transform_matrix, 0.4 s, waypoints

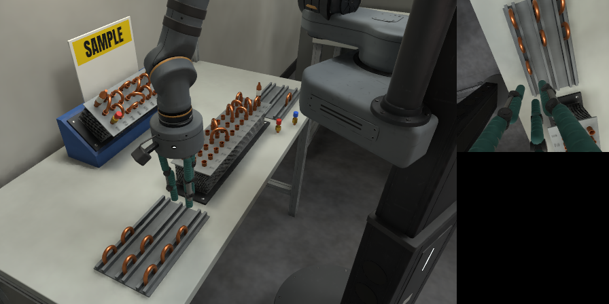R 234 409 122, 0 -1 -100, 63 77 -1, 31. Base. Camera -292 692 678, 64 -49 -60, -61 -79 0
matrix: -0.775 0.632 0.000 0.234 0.632 0.775 -0.012 0.409 -0.008 -0.009 -1.000 0.122; gripper: 0.031
base: 0.000 0.000 0.000

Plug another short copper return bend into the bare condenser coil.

matrix: -0.815 0.580 0.005 0.227 0.580 0.815 -0.002 0.420 -0.005 0.001 -1.000 0.073
